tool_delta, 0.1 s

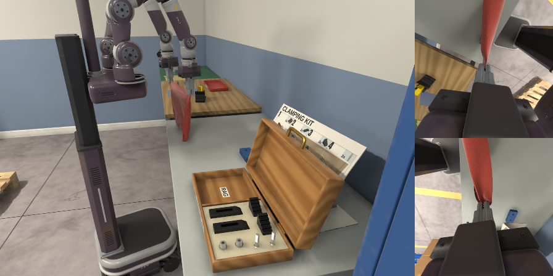R -86 306 1232, 0 100 0, 87 0 49, 3. L -207 296 1454, 2 100 0, -88 2 -48, 2. Base. Camera 572, -1 40 91, 100 1 0

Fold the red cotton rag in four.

R496483460501500503502 L504509467499500502498 B500500500
